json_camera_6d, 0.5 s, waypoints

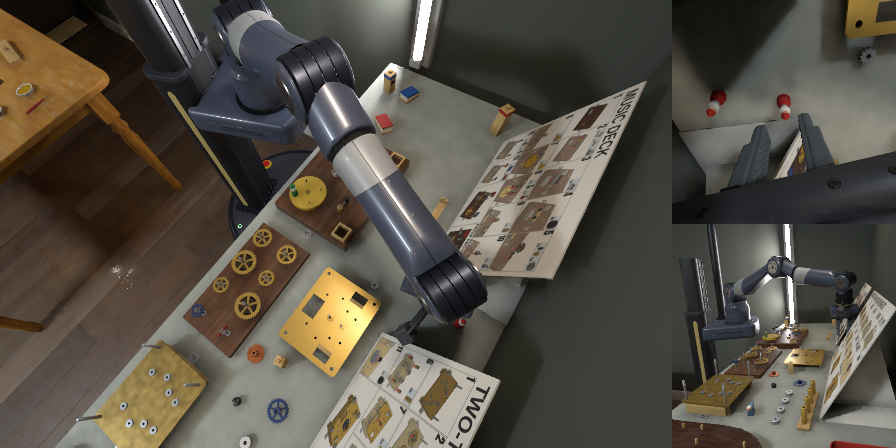R 181 128 628, 18 22 96, -90 -36 25, 30. Base. Camera 720, -8 -42 -90
{"arm": {"position": [0.181, 0.128, 0.628], "rotation": [-0.395, 0.909, -0.131, -0.901, -0.355, 0.248], "gripper": 0.030}, "base": [0.000, 0.000, 0.000]}

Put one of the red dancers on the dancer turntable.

{"arm": {"position": [0.190, 0.136, 0.675], "rotation": [-0.394, 0.910, -0.131, -0.901, -0.355, 0.247], "gripper": 0.030}, "base": [0.000, 0.000, 0.000]}
